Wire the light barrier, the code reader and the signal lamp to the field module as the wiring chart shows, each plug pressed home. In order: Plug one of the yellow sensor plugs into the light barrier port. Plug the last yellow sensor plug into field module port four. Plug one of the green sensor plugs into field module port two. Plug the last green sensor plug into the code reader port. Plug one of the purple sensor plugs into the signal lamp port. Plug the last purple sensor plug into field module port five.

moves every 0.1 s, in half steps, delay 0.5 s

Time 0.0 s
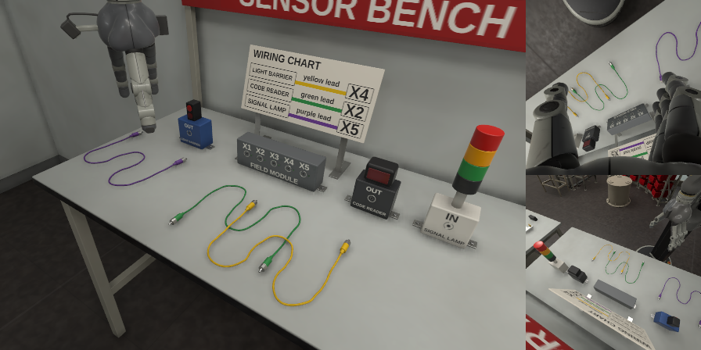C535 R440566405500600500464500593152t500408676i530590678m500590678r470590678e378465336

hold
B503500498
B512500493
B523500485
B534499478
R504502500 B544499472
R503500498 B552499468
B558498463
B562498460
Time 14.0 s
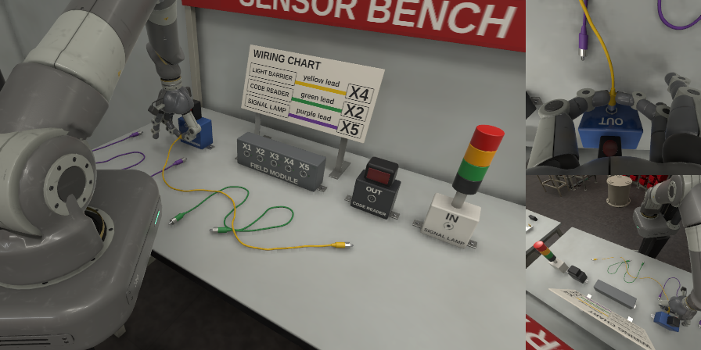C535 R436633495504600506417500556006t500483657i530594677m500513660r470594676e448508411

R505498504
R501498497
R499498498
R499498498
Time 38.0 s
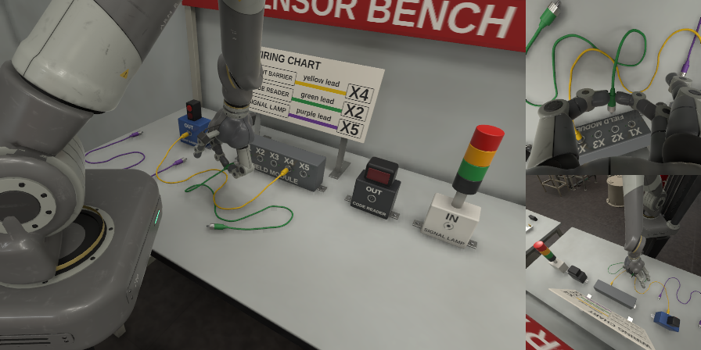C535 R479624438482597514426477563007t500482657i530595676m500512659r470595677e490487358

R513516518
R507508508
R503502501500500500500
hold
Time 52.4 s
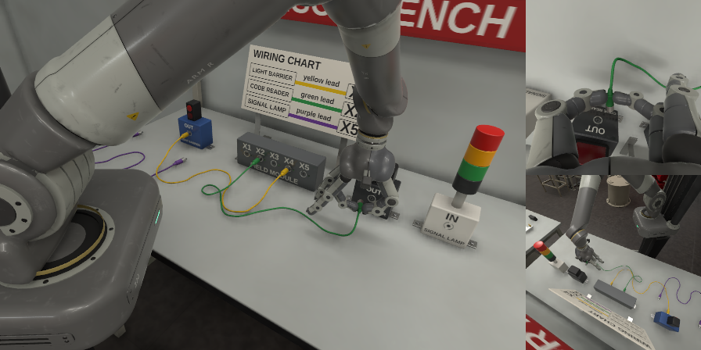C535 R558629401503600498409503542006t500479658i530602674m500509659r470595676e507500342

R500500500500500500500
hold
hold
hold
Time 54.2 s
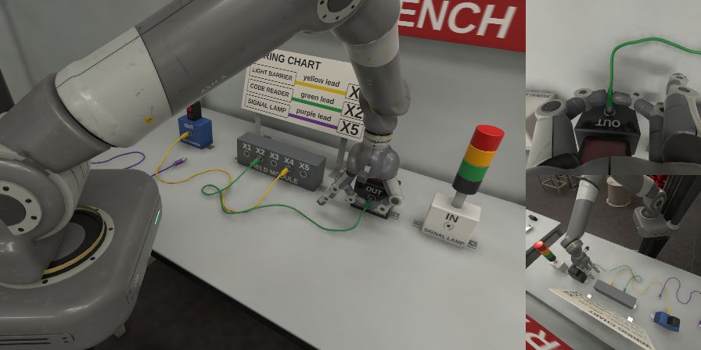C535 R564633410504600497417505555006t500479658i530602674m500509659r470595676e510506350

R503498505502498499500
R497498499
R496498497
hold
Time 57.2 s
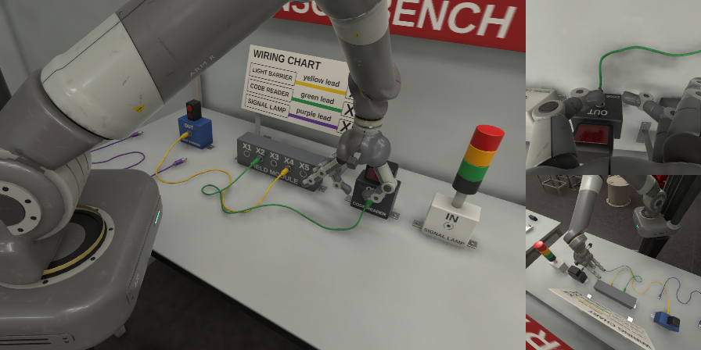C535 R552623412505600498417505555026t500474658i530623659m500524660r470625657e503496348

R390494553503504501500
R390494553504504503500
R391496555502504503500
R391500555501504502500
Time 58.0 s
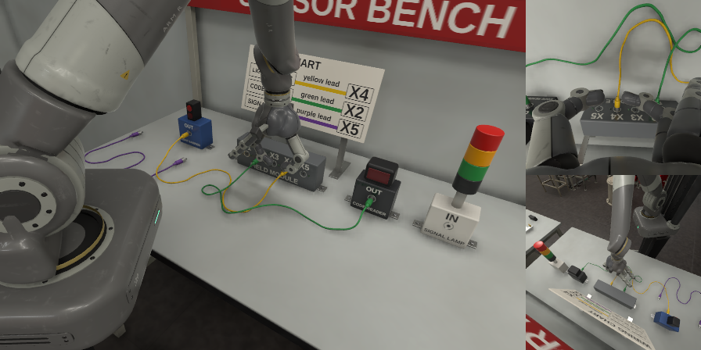C535 R504619434504600500420504559026t500474658i530623659m500524660r470625657e485484362

R393506558503502501500
R392508556504504503500
R392510556505504502500
R398512555504504500500
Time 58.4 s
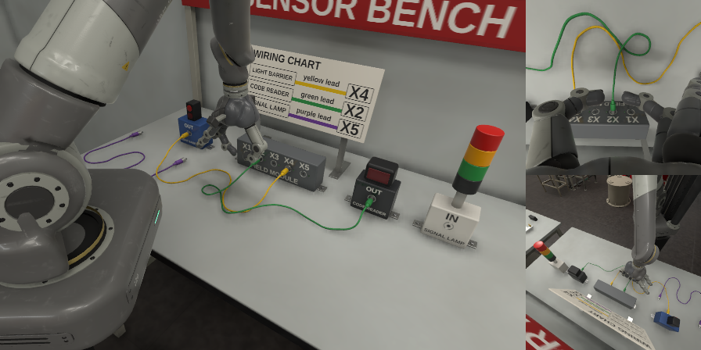C535 R479619447505600501422503562026t500474658i530623659m500524660r470625657e477484373

R409514551504504500500
R425514542505504502500
R440514532505504502500
R457516522503504501500
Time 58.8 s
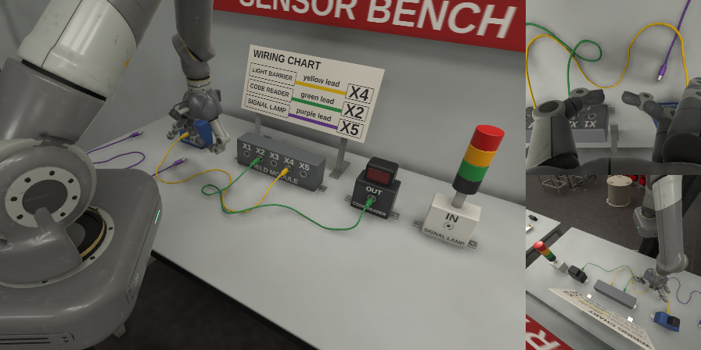C535 R455621460504600503424501565026t500474658i530623659m500524660r470625657e468488385

R476516514503504501500
R490512506
R496506500
hold
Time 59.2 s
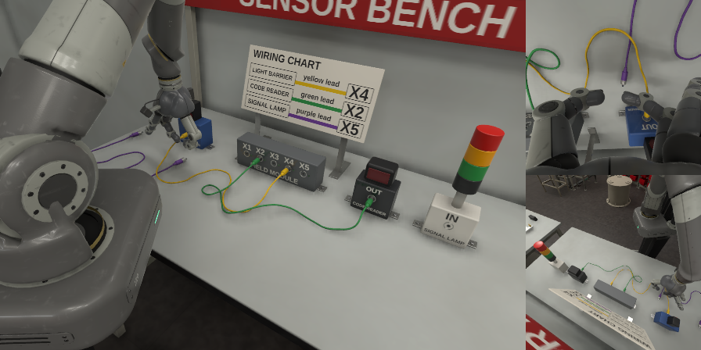C535 R438624470504600505426500567026t500474658i530623659m500524660r470625657e460492395

hold
hold
hold
R502510499
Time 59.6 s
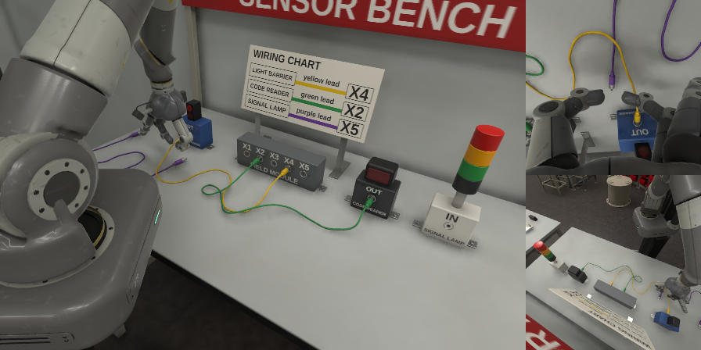C535 R435627472504600506427499569026t500474658i530623659m500524660r470625657e459494397

R502524499
R499538498502502499500
R499544498
R501540497e507524517
R502532499e507522512
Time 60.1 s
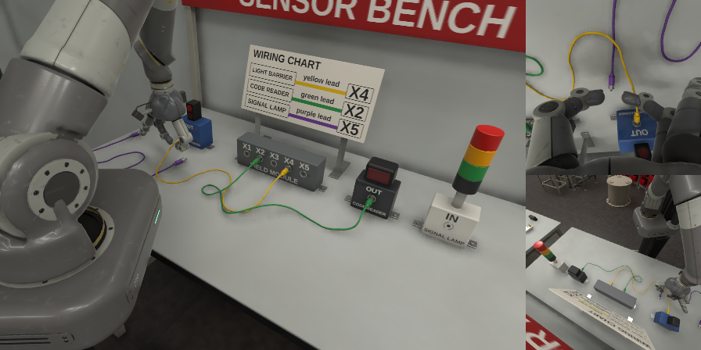C535 R435627472504600507427499569026t500474658i530623659m500524660r470625657e459495398

R502530499e502518512
R498526501e498514513
R499522498
R501518497
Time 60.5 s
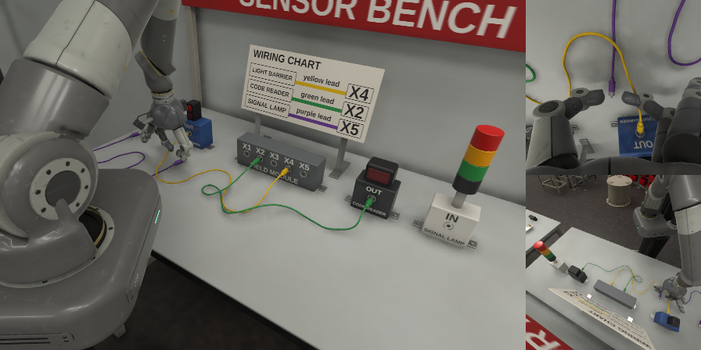C535 R435636472505600507428499569026t500474658i530623659m500524660r470625657e459499401

hold
hold
hold
hold
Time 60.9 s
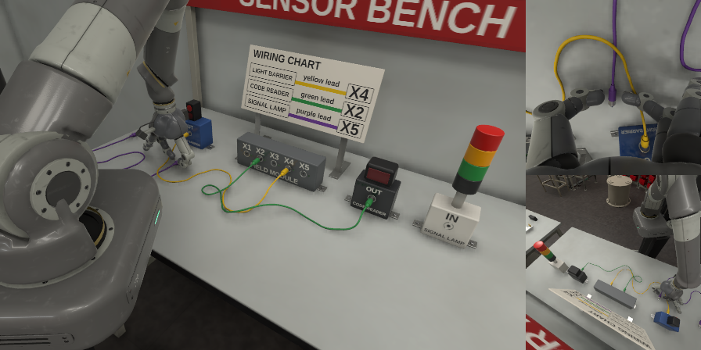C535 R435642472505600507428499569026t500474658i530623659m500524660r470625657e459503404

hold
Rt500504500m500495500
hold
Rt500504500m500495500
Rt500504500m500495500
Rm500495500
R500502500t500503500m500495500
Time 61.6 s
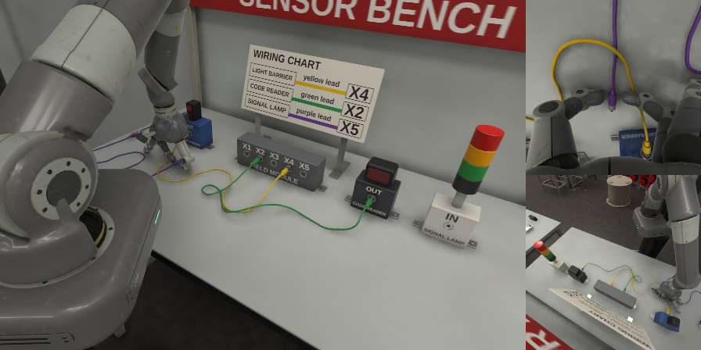C535 R435643472505600507428498569026t500474658i530623659m500523660r470625657e459503404

Rt500503500m500495500
Rt500504500m500495500
Rt500501499m500496498
Rt500507496i500499501m500487493r500497503
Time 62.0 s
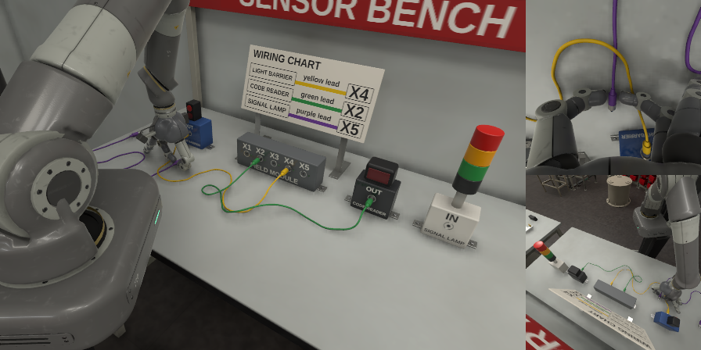C535 R435643472505600507428498569016t500479658i530623659m500518660r470625657e459503404

Rt500512493i500495504m500479487r500493506
Rt500514492i500491507m500477486r500492507
R499496498i500491507r500492506
R501488497t500514493r500492506
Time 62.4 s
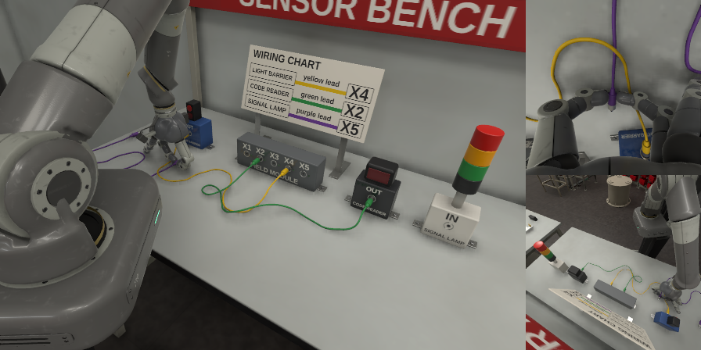C535 R435643472505600507428498569010t500481658i530623659m500515661r470625657e459503404

R502474495i500492506r500492506
R503454489500500500500i500492505r500492505
R511438478502500503500i500492505m500477486r500492505
R529430463505498504500t500514492i500492505r500495503
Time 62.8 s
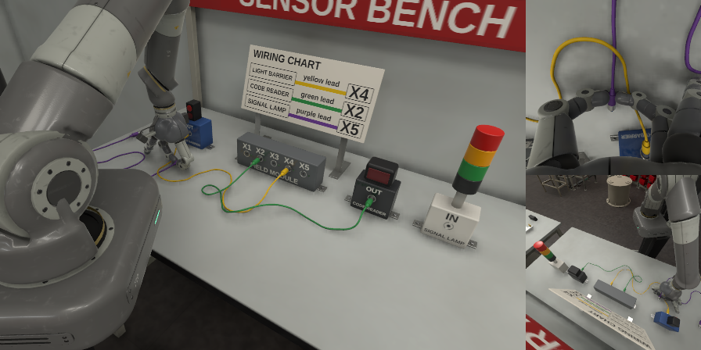C535 R435643472504600508428498569007t500482657i530619662m500512659r470618662e459503404

R551430448506496506500i500492505r500494503
R571434435506496506500
R586444429504496507500i500495502r500495503
R590456428503498505500r500495503
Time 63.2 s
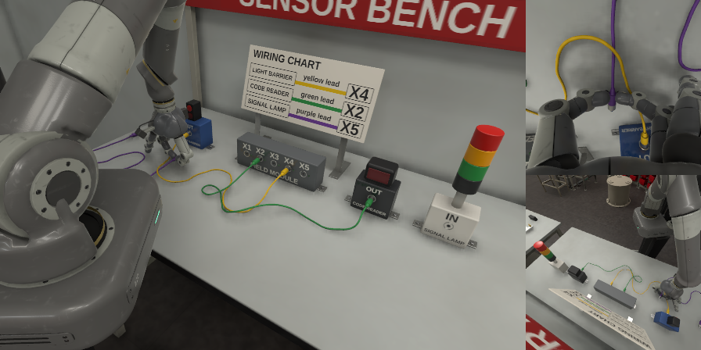C535 R435636470504600508428497569006t500483657i530610669m500513659r470609670e460496398

R591466433503498505500e530466412
R590472435503498505500i500496502r500498501
R592476434503498505500
R596482434502498503500
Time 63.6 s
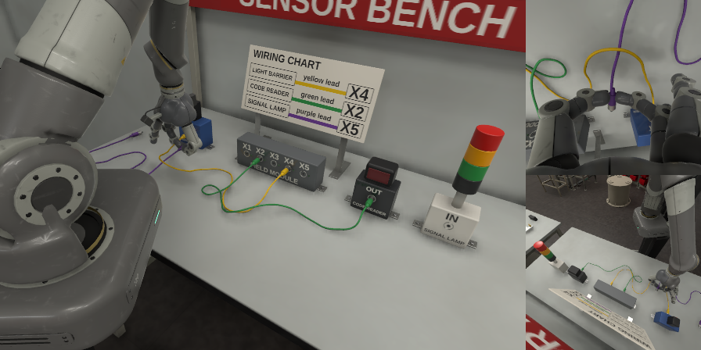C535 R445623460501599512427492567006t500483657i530602673m500512660r470602673e466485384

R596486434502498503500
R599488435503498505500
R606490431503498505500
R609492429502498503500
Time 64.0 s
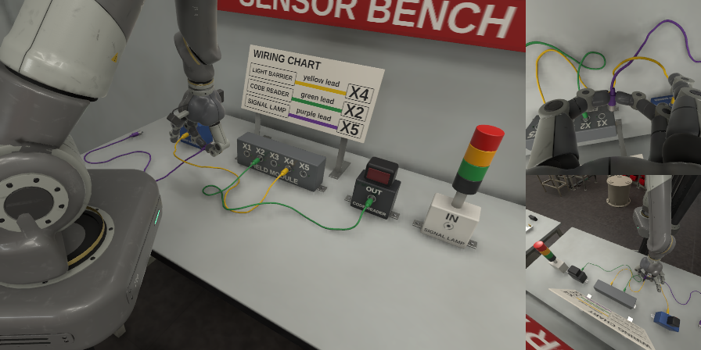C535 R467614443496599516426486565006t500483657i530598675m500512660r470598675e475476359

R609496432502498503500
R609498434502498503500
R611502433503498505500
R611504433505498504500
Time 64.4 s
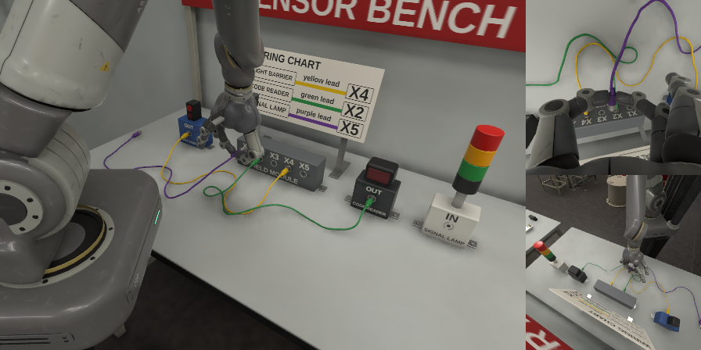C535 R489610428493598519425482563006t500483657i530595676m500512660r470598675e482476341

R612506434504498503500
R611508437502498503500
R612512439502498503500
R613516441504498503500
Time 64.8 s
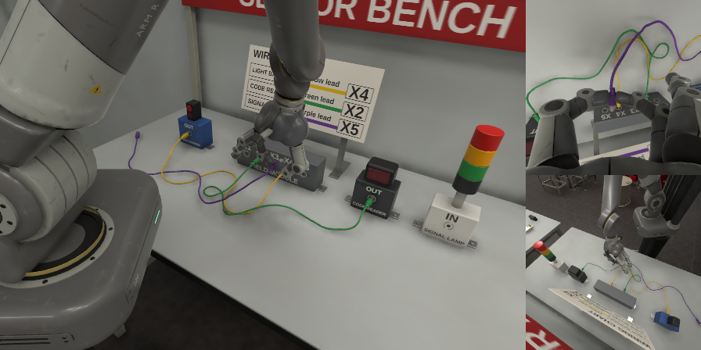C535 R513609413489597521424478561006t500483657i530595676m500512660r470598675e491482325

R614516442504498503500
R614520445502498503500
R614526449503498505500
R614532454505498504500
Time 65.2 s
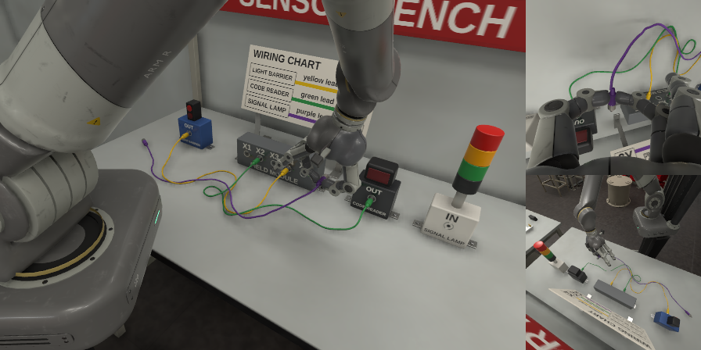C535 R537611399485596524424473559006t500483657i530595676m500512660r470598675e500492314

R612536458505498504500
R601540471505498504500
R587542483504498503500
R571542496504498503500
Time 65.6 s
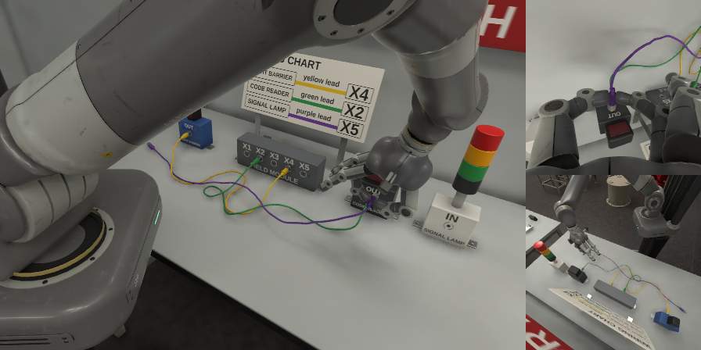C535 R563615386481595527424469557006t500483657i530595676m500512660r470598675e511507310

R556542505504498503500
R539538512503498501500
R522526515502498499500
R510514510500500500500
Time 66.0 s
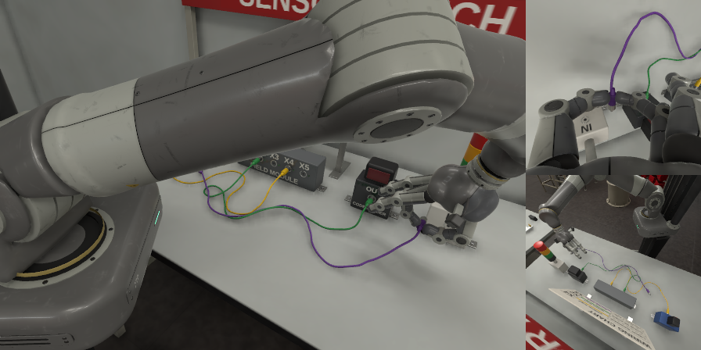C535 R586623378476592530424463554006t500483657i530595676m500512660r470598675e521527315

R505506504500500500500
R501500502
hold
hold
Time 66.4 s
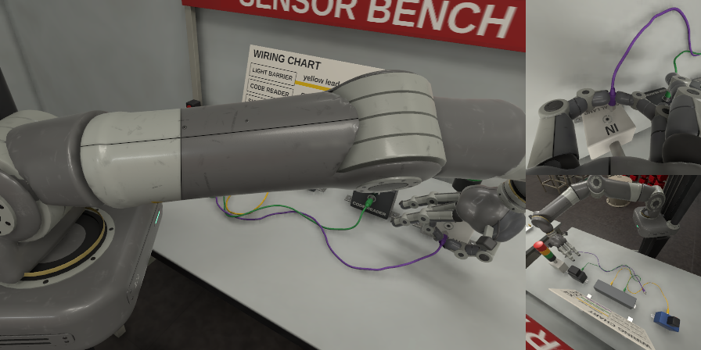C535 R596631378473591532424459551006t500483657i530595676m500512660r470598675e526541323

hold
hold
R508498509
R514498520
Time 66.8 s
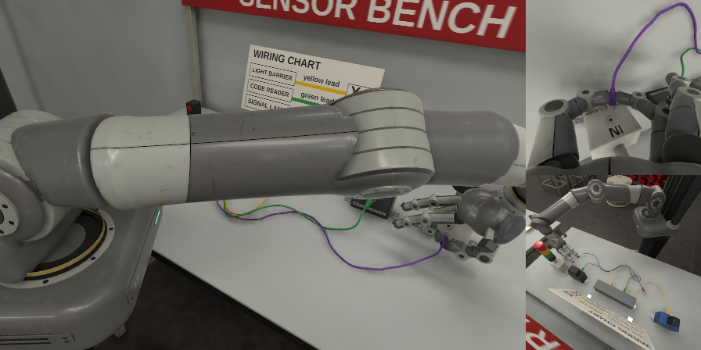C535 R598633379473591532424459551006t500483657i530595676m500512660r470598675e526545326

R516500523
R513500518499498498500
R509500511
R506500510
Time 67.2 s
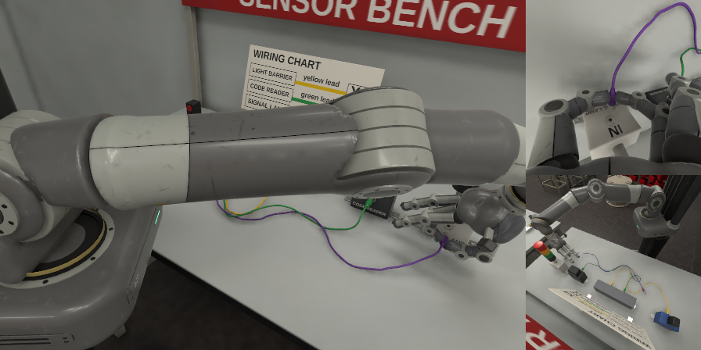C535 R598632380473591533424459551006t500483657i530595676m500512660r470598675e526545327

R508498509502502499500
R508498509505504497500
R509496511507504496500
R510494513507502496500
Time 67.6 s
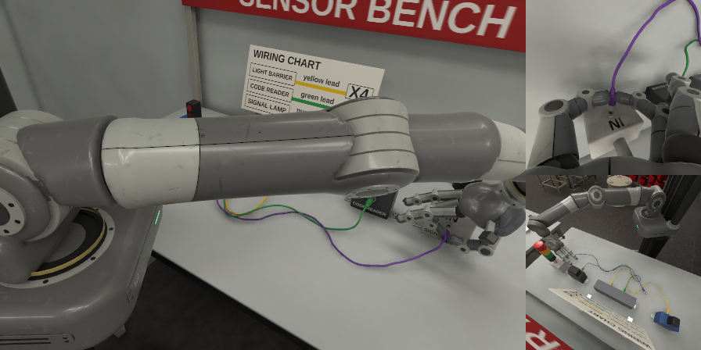C535 R601632384473591532423460550006t500483657i530595676m500512660r470598675e527551335

R510498517
R508498518
R507500517
hold
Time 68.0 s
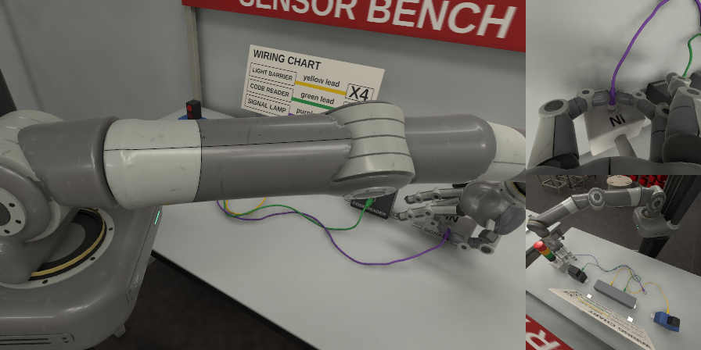C535 R602632385475590534424459551006t500483657i530595676m500512660r470598675e527551335

R500498504
R496498497
R495498496
R496498497
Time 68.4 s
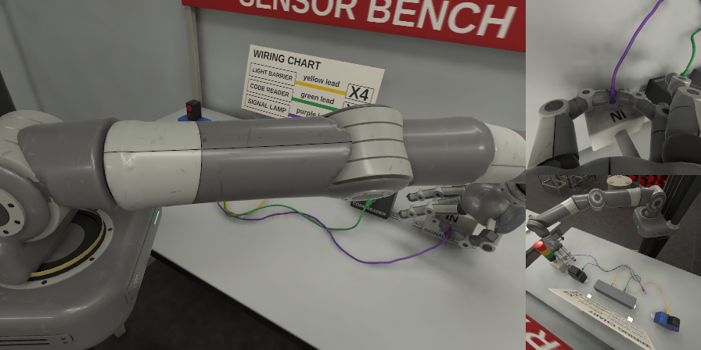C535 R604632387476590536424459551006t500483657i530595676m500513660r470598675e527553335

R497498499
hold
R499498498
R497498499
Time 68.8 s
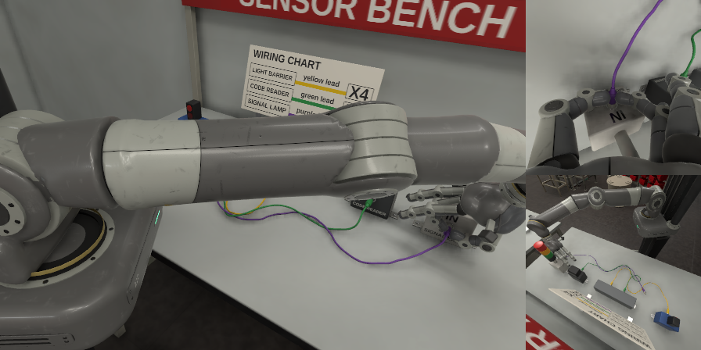C535 R603632387476590537424459550006t500483657i530595676m500512660r470598675e527551333

hold
hold
Rt500511494m500482490r500499500
Rt500504498m500493497r500499500
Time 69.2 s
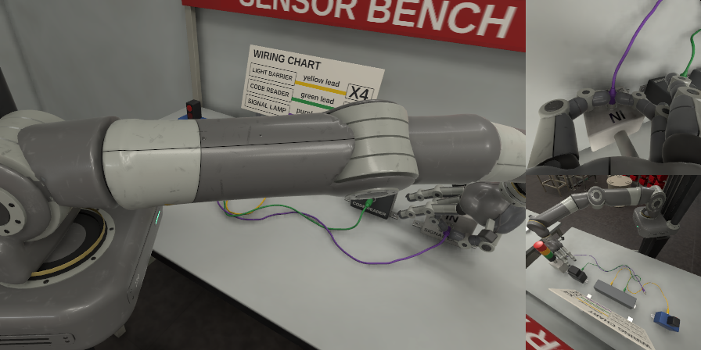C535 R603632387476590537424459550006t500483657i530595676m500512660r470598675e527551334

Rt500499500m500501500r500501500
Rt500498500m500502500r500501500
Rt500497499m500503499
Rt500496499m500503499
Rt500491501i500514492m500510499r500512492
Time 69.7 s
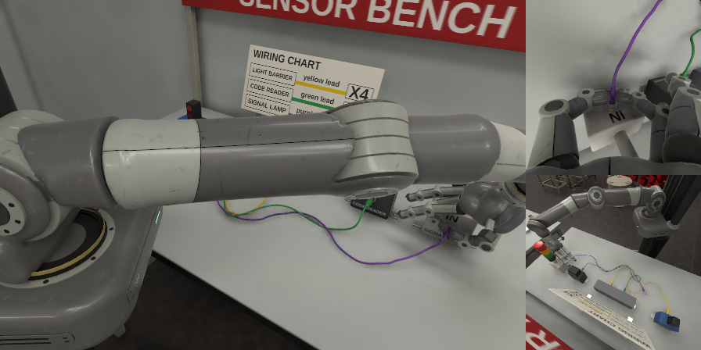C535 R603632387476590537424459550006t500483658i530595676m500513660r470597675e527550334

Rt500494500i500522487m500508500r500514491
Rt500497500i500523486r500516490
Ri500516489r500515489
R501498497i500509492r500512491
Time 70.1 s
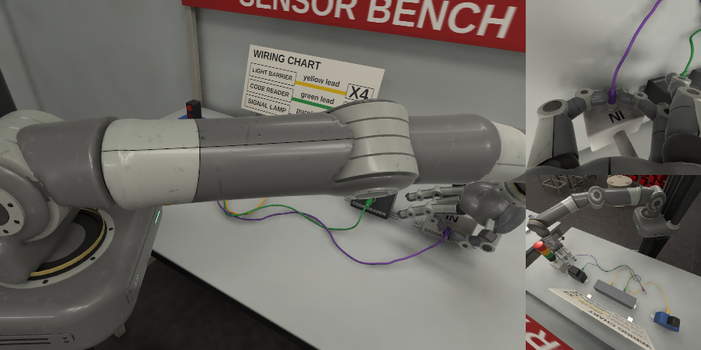C535 R603632387476590537424459550012t500480658i530595676m500515660r470599675e527550333

R502488492i500506495r500508493
R502476487t500500501r500505496
R482466485496494497500
R461464488493486495500r500503497
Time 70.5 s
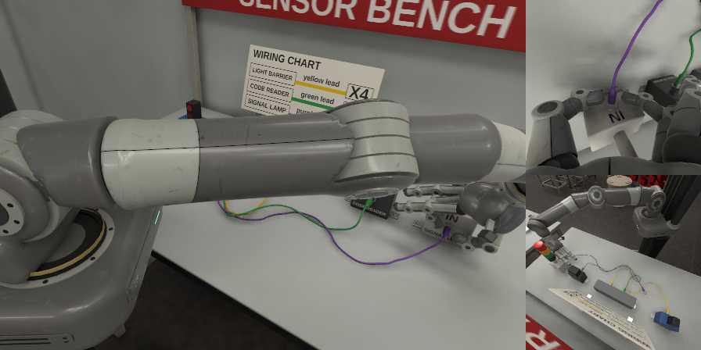C535 R603632387476590537424459550025t500474657i530618662m500523660r470616665e527550333

R439468502493482495500r500502498e483418454
R426476519493482495500e480424461
R411482534493482495500i500501499r500503497
R397484545493482495500
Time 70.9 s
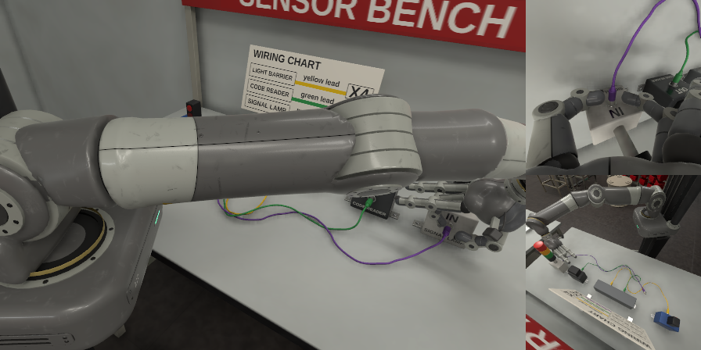C535 R602628384476590535423460549026t500474658i530624657m500523660r470623659e526544330

R385486553493482495500
R385488556495484496500
R386492558495484496500
R387494559495484496500
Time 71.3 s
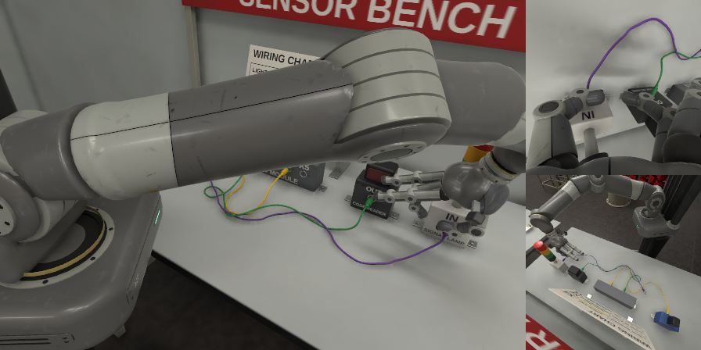C535 R589623387476593528416466542026t500474658i530624658m500523660r470622659e523531322

R388494561495486496500
R388496561495486496500
R389496560495486496500
R389498563495486496500
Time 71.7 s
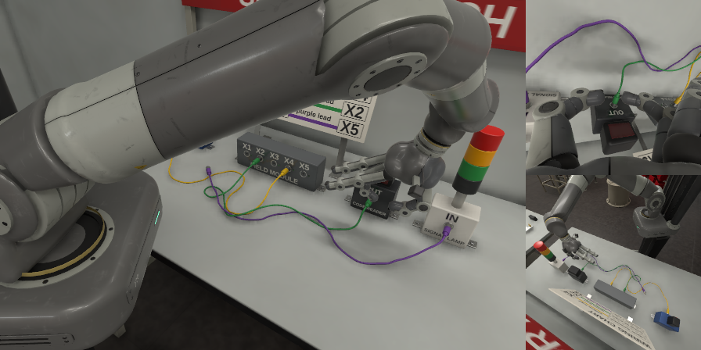C535 R564620398478595520409472532026t500474658i530623658m500523660r470622659e516514321

R389500563498486497500
R389500563498488497500e482482549
R391500564497488495500
R390502565497486495500
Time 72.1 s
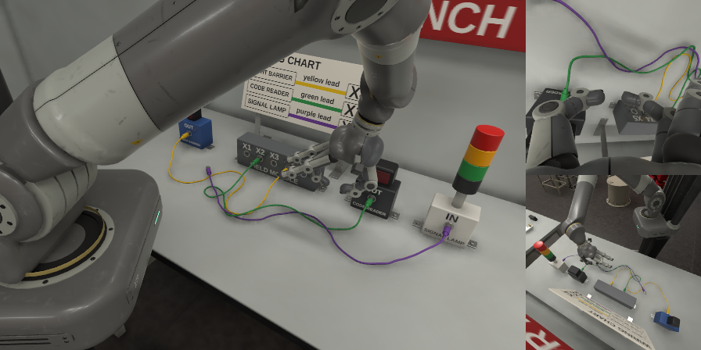C535 R539619412480597514405478523026t500474658i530623658m500523660r470622659e510503327

R390504565497484495500
R391506564498484492500
R391508564498484492500
R391508566498484492500
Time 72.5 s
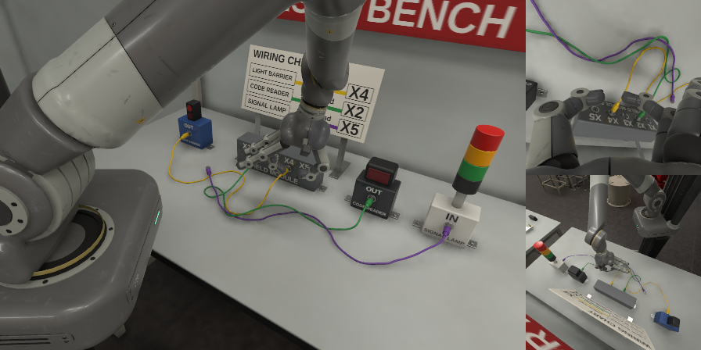C535 R515619426483598510403482514026t500474658i530623658m500523660r470622659e505497338

R396510563498482492500
R405512556498480492500
R423514546498482492500
R438516537500482491500
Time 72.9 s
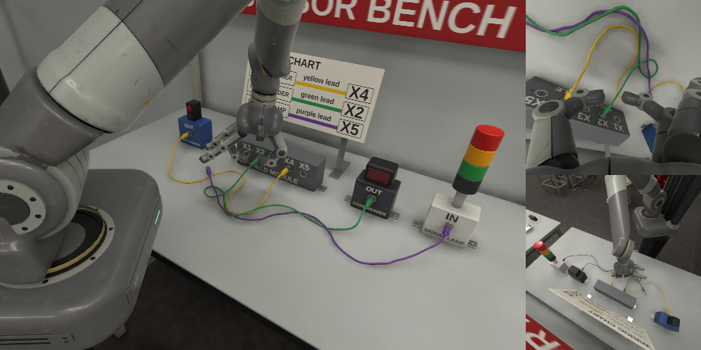C535 R491621440488599505401488503026t500474658i530623658m500523660r470622659e499494355

R457516526500482491500
R476512514501486493500
R491508505500490496500
R497504499
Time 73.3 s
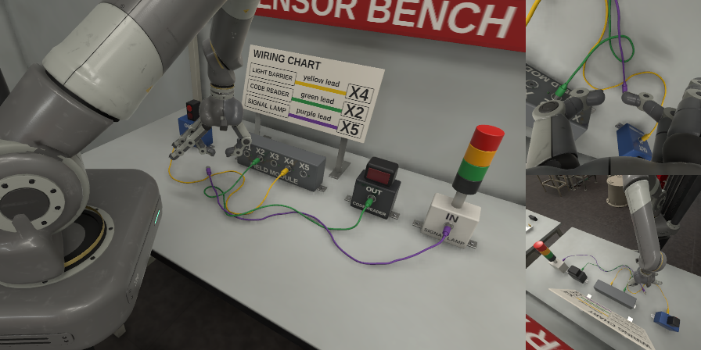C535 R467624455494600501401495488026t500474658i530623658m500523660r470622659e488496377

hold
hold
hold
hold
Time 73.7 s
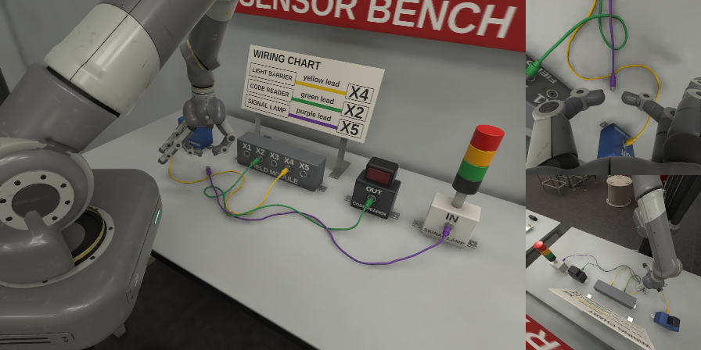C535 R461627459500600500403500477026t500474658i530623658m500523660r470622659e484497384

R500512504
R499524510
R495536516
R495544519
R496542514502498499500
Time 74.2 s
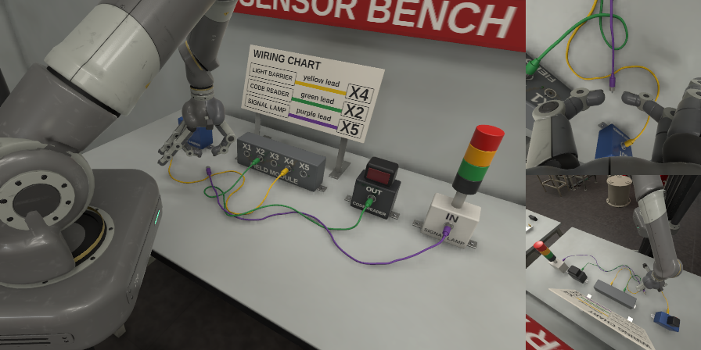C535 R461627458500600500403500476026t500474658i530623658m500523660r470622659e484497384

R498534508e508526514
R498530501e508522509
R502528499
R500520500
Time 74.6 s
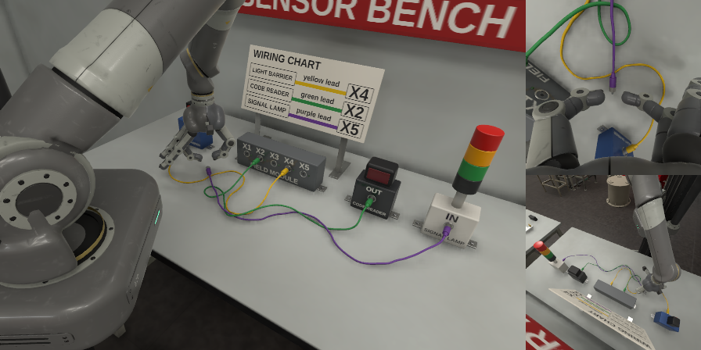C535 R460633461500600499403500476026t500474658i530623658m500523660r470622659e484501387

R501510497
R504502486
R507500475
R507500471
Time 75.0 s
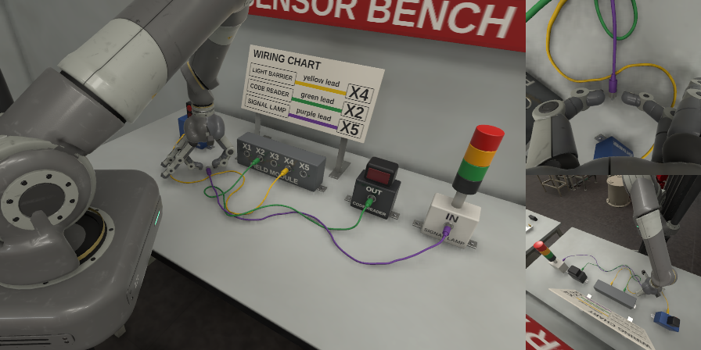C535 R460642463500600500403500475026t500474658i530623658m500523660r470622659e485508392

R506500474
R501500490
R498500505
R498502508
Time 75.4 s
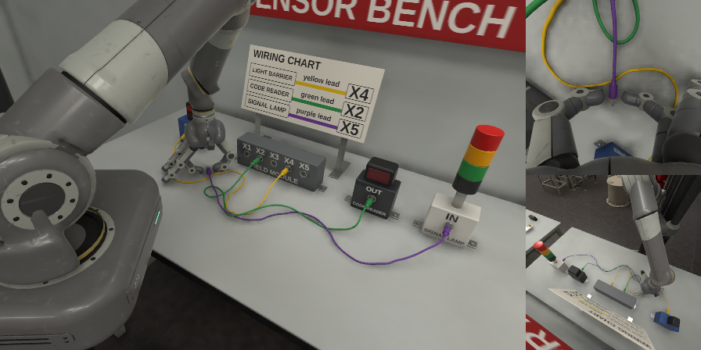C535 R460643461500600500403500476026t500474658i530623658m500523660r470622659e485508392

R499506503
hold
hold
hold
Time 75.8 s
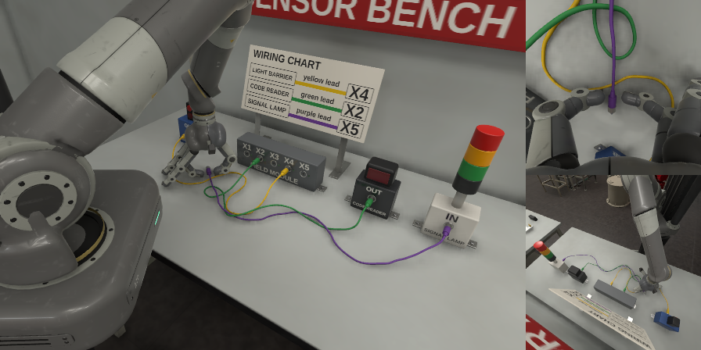C535 R461643458500600501403500475026t500474658i530623658m500523660r470622659e486506390

hold
hold
Rt500505500m500495500r500502498
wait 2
Rt500503500m500496500
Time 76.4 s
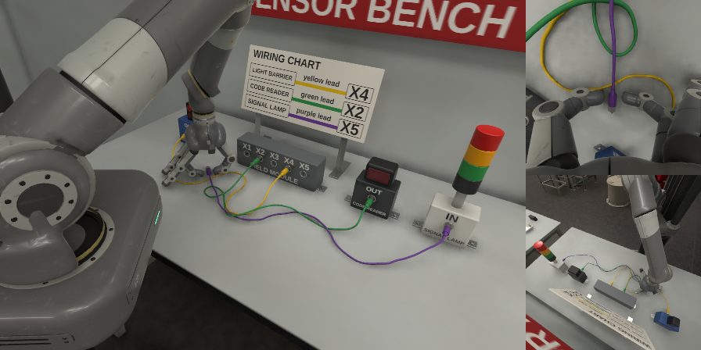C535 R461644458500600500403500475025t500475658i530623658m500523660r470622659e486507390

R500502500t500503500m500496500
Rm500496500
Rt500503500m500496500
Rt500499500m500499500
Rt500505498i500499500m500491496r500501499
Rt500510494i500496504m500483490r500497502
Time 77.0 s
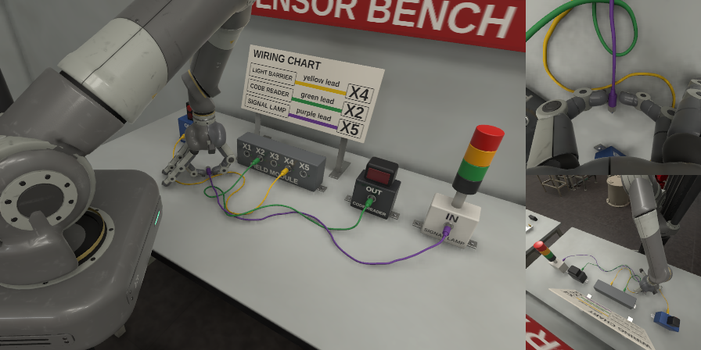C535 R461644458500600500403500475015t500479658i530623658m500518659r470622660e486507390

Rt500514492i500492506m500478486r500493505
Rt500514493i500491507m500479487r500491507
R503498501r500491507
R504490500i500492506r500492506
